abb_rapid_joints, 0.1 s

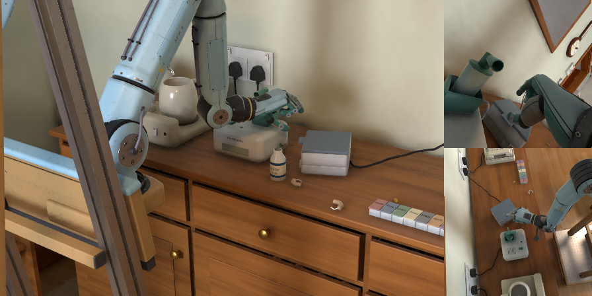R joints 5 35 7 138 -148 78 172, 791 -150 980, 61 -35 -71, 62 -35 71, 28, tips 15 17 124, 15 76 125, 6 43 74, -10 41 66, -21 39 60. Torso joints 630. Camera -697 -1053 1641, 73 56 -39, 60 -80 -3
MoveAbsJ [4.8,35.2,7.1,137.5,-148.0,77.7,172.3], vmax, fine, tool0;
g_MoveTo 27.7;
Set_thumb [15.1,17.1,124.3];
Set_index [14.9,76.3,125.2];
Set_middle [6.0,43.3,74.3];
Set_ring [-9.7,40.6,66.2];
Set_little [-21.5,39.0,59.9];
Set_torso [630.1];

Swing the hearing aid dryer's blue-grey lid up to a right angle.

MoveAbsJ [8.1,42.0,9.0,134.7,-150.7,81.7,172.8], vmax, fine, tool0;
g_MoveTo 28.2;
Set_thumb [15.3,16.6,124.4];
Set_index [15.5,77.0,125.4];
Set_middle [6.0,43.3,74.9];
Set_ring [-9.7,40.9,66.3];
Set_little [-20.5,39.0,59.9];
